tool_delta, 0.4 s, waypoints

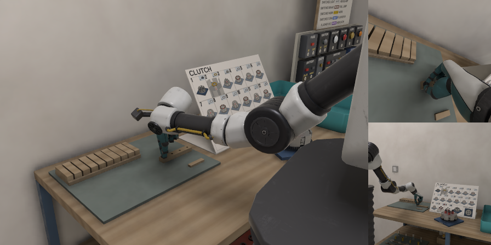R -67 473 930, 0 100 0, -27 0 96, 1, tips 15 34 124, 16 56 125, 7 44 69, -10 40 61, -21 40 55. Base. Camera 512, 0 37 93, 100 1 0

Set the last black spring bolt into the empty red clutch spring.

R500500493500500501501t501511497i501489496m500500496r500500497l500500498 B500500499
